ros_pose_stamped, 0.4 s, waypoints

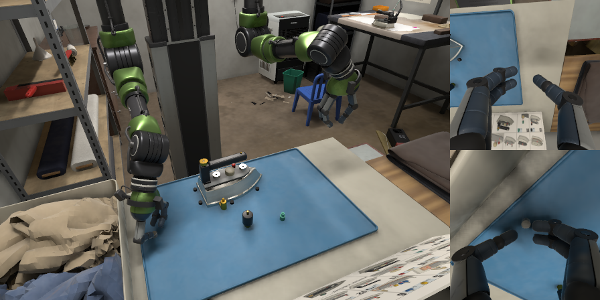R 475 -255 827, 0 0 -100, -81 58 0, 21, tips 0 -19 129, 12 18 131, -12 19 131. L 418 329 993, 0 0 -100, 15 99 0, 25, tips 0 22 145, 12 -21 147, -12 -21 146. Base. Camera 975 -220 1419, -76 26 -59, 36 93 -4
right_pose: {position: {x: 0.4751, y: -0.2551, z: 0.8272}, orientation: {x: -0.457, y: 0.889, z: 0.000, w: 0.000}}
right_gripper: {position: 0.0208}
right_thumb: {thumb_x: 0.0000, thumb_y: -0.0194, thumb_z: 0.1293}
right_index: {index_x: 0.0115, index_y: 0.0184, index_z: 0.1310}
right_middle: {middle_x: -0.0115, middle_y: 0.0186, middle_z: 0.1307}
left_pose: {position: {x: 0.4184, y: 0.3295, z: 0.9930}, orientation: {x: 0.077, y: 0.997, z: -0.002, w: 0.001}}
left_gripper: {position: 0.0255}
left_thumb: {thumb_x: 0.0000, thumb_y: 0.0219, thumb_z: 0.1454}
left_index: {index_x: 0.0115, index_y: -0.0207, index_z: 0.1466}
left_middle: {middle_x: -0.0115, middle_y: -0.0207, middle_z: 0.1463}
base: {forward: 0.0000, left: 0.0000, turn_left: 0.000}

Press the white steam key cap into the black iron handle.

right_pose: {position: {x: 0.4740, y: -0.2546, z: 0.8226}, orientation: {x: -0.457, y: 0.889, z: 0.000, w: 0.000}}
right_gripper: {position: 0.0206}
right_thumb: {thumb_x: 0.0000, thumb_y: -0.0196, thumb_z: 0.1294}
right_index: {index_x: 0.0115, index_y: 0.0183, index_z: 0.1310}
right_middle: {middle_x: -0.0115, middle_y: 0.0184, middle_z: 0.1309}
left_pose: {position: {x: 0.4190, y: 0.3288, z: 0.9933}, orientation: {x: 0.077, y: 0.997, z: -0.002, w: 0.001}}
left_thumb: {thumb_x: 0.0000, thumb_y: 0.0217, thumb_z: 0.1452}
left_index: {index_x: 0.0115, index_y: -0.0207, index_z: 0.1465}
left_middle: {middle_x: -0.0115, middle_y: -0.0203, middle_z: 0.1463}
